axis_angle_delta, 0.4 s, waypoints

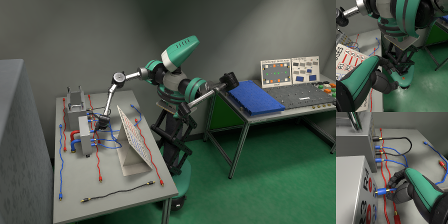R 549 -284 909, 35 -34 -87, -84 -53 -13, 19, tips 15 29 125, 23 63 126, 6 63 126, -10 40 66, -21 39 59. L 254 291 1143, -35 20 -92, 32 94 9, 29, tips 15 -25 124, 24 -69 125, 7 -68 125, -10 -40 66, -21 -39 60. Base. Camera 1355 1002 2093, -65 -51 -56, -65 75 8

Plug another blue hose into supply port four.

right position: 0.0 0.0 0.0; gripper: 0.0; thumb: 0.0 0.2 -0.1; index: 0.0 -0.8 0.0; middle: 0.0 -1.0 -0.1; ring: 0.0 0.0 0.0; little: 0.0 0.0 0.0
left position: 0.0 0.0 0.0; gripper: 2.9; thumb: 0.0 0.0 0.0; index: 0.0 0.0 0.0; middle: 0.0 -0.1 0.0; ring: 0.0 0.0 0.0; little: 0.0 -0.1 -0.1
base: 0.0 0.0 0.0
